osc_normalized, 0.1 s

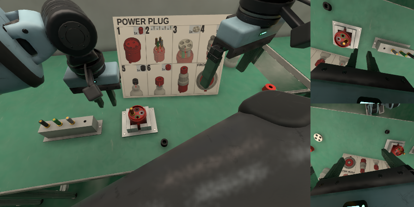R 313 -299 240, 0 0 -100, 0 100 0, 110. L 447 -20 144, 0 0 -100, 34 94 0, 26. Camera 177 -35 454, 52 -28 -81, -48 -88 0

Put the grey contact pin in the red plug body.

[0.000, 0.000, 0.000, 0.000, 0.000, 0.000, -1.00, 0.033, 0.089, 0.003, 0.000, 0.000, 0.000, 0.52]
